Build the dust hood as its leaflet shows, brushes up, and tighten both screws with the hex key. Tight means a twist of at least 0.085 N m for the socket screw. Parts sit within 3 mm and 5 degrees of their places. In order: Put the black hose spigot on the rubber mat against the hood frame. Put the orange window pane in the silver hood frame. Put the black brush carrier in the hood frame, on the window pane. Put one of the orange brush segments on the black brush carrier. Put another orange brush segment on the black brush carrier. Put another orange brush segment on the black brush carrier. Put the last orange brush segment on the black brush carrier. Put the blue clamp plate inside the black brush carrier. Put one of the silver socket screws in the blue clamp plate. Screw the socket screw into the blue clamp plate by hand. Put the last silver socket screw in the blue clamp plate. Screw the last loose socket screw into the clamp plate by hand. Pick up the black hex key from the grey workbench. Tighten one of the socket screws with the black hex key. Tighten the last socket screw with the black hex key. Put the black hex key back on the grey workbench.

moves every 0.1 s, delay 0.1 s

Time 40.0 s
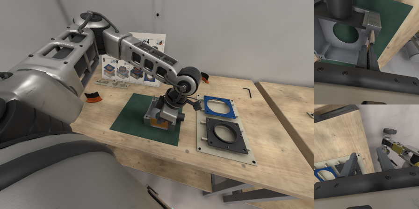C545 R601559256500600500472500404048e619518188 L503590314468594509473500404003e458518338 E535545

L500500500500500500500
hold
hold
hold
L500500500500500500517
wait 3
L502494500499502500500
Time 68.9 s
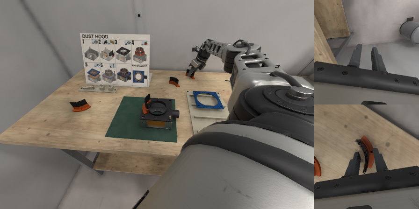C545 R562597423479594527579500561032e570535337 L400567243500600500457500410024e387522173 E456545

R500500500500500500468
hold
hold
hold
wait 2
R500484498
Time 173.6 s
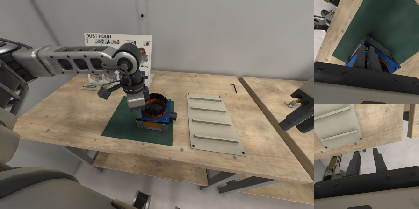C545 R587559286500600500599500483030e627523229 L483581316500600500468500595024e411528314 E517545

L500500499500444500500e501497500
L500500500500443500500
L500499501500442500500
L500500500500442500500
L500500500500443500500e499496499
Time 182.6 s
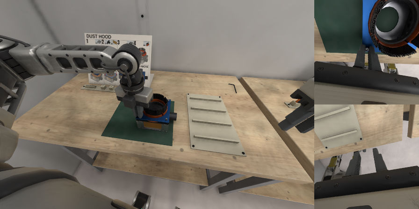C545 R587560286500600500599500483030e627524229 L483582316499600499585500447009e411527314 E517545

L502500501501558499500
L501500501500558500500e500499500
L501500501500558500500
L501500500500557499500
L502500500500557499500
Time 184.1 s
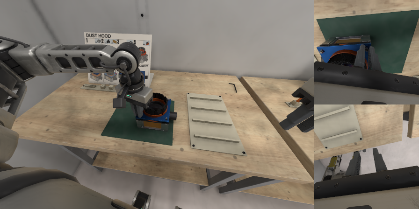C545 R587558286500600500599500483030e627523229 L483581316500600500416500554009e411527313 E517545

L502500500500553500500e501499501
L501500500500533499500
L501500500500512499500
L501500500500502500500
hold
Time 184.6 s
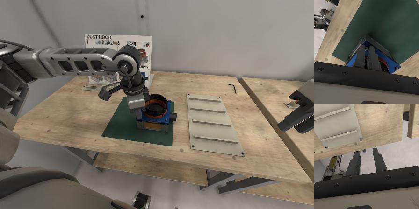C545 R587560286500600500599500483030e627524229 L483582316500600500474500597009e411529314 E517545

L501500500500496500504
L501500500500476500500
L501500500500454500500
L500500500500444500500
L499500500500442500500e499497499
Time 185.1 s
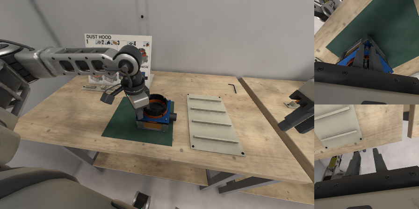C545 R587560286500600500599500483030e627524229 L483582316500600500434500575013e411529314 E517545

L499500500500442500500
L500500500500442500500
L500500500500442500500
L500501500500443500500e501498500
L500501500500443500500
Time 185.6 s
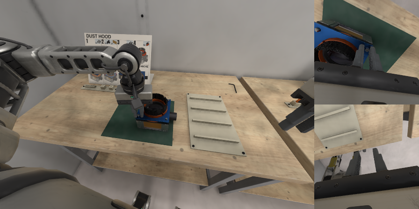C545 R587559286500600500599500483030e627523229 L483582316500600500403500476013e411528314 E517545

L500500500500442500500
L500500500500442500500e501498500
L500500500500442500500
L500500500501443500500
L500500500500443500500e499498499
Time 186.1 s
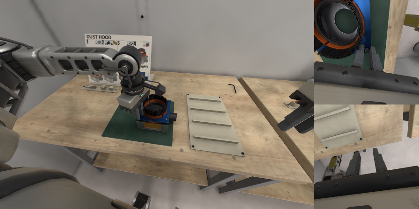C545 R587560286500600500599500483030e627524229 L483583316500600500476500403013e411528314 E517545

L500500499500442500500
L500500499500442500500
L500499500500443500500
L500500500500443500500
L500500500500442500500e500495500
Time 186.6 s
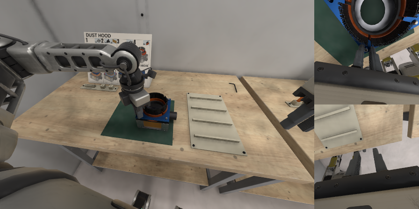C545 R587558286500600500599500483030e627523229 L483581316500600500567500426013e411525314 E517545

L500501500500442500500
L500500500500442500500
L500500500499443500500
L500500500500443500500
L500500500500442500500e501498500
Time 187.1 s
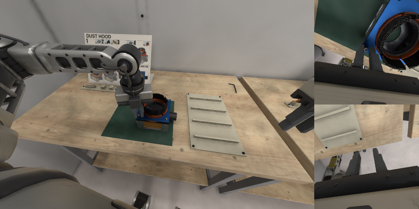C545 R587559286500600500599500483030e627523229 L483582316500600500594500535013e411526313 E517545

L500500500500442500500
L500500500500450500500
L499500500500491500500
L499500500500534500495e499498499
L500500500500554500500
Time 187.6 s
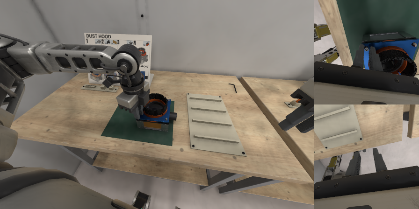C545 R587559286500600500599500483030e627524229 L483582316500600500558500581011e410525313 E517545

L501500500500558500500
L501500500500558500500
L501500500500557500500
L501500500500557500500e500498500
L501500500500558500500
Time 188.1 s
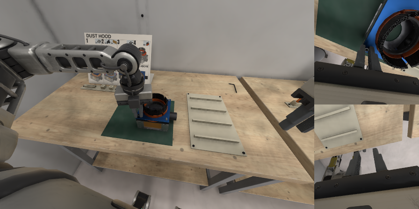C545 R587559286500600500599500483030e627524229 L483581316500600500599500488009e411525314 E517545

L501500500500558499500
L502500500500558499500
L502500500500558499500e499499500
L502501500500558499500
L501501500500557499500
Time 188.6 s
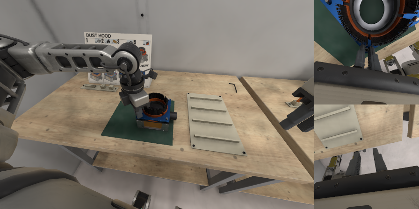C545 R587559286500600500599500483030e627523229 L483581316500600500534500406009e411526313 E517545

L501501500500557500500
L501501500500558500500
L501501500500558500500e499499500
L501501500500557499500
L501501500500558500500
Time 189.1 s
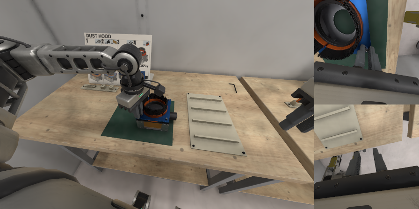C545 R587559286500600500599500483030e627523229 L483582316500600500433500426009e411527314 E517545

L501501500500558500500
L501501500499558500500
L501501500499557500500e499499500
L501501500500557499500
L501501500500558499500
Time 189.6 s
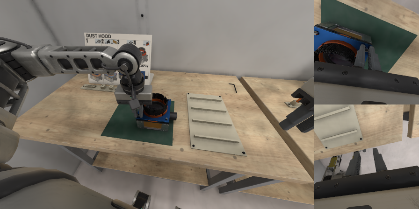C545 R587558286500600500599500483030e627523229 L483581316500600500403500524009e411527314 E517545

L501501500500558500500
L501501500500558500500e502501501
L501501500500554500500
L501500500500533499500
L501500500500512499500
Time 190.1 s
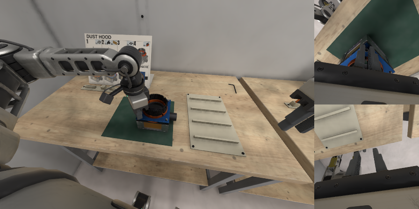C545 R587560286500600500599500483030e627524229 L483583316500600500470500596009e411529314 E517545

hold
hold
L501500500500475500504
L501500499500451500500e500497500
L500500500500443500500
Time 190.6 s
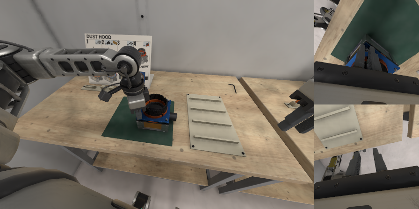C545 R587560286500600500599500483030e627524229 L483583316500600500452500588013e411529314 E517545

L500500500500442500500
L500500500500442500500
L500500500500442500500e500498500
L500500500500442500500
L500500500500443500500
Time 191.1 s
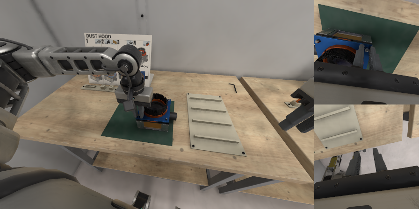C545 R587559286500600500599500483030e627523229 L483582316500600500400500509013e411528314 E517545

L500500500500443500500e500497500
L500500500500442499500
L500500500500442499500
L500500500500442500500
L500499500500443500500e502497500
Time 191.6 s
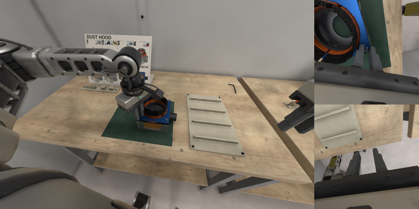C545 R587560286500600500599500483030e627524229 L483583316500600500456500410013e411528314 E517545

L500500500500443500500
L500500500500442500500
L500500501500442500500
L500500501500443500500e501496500
L500500500500443500500
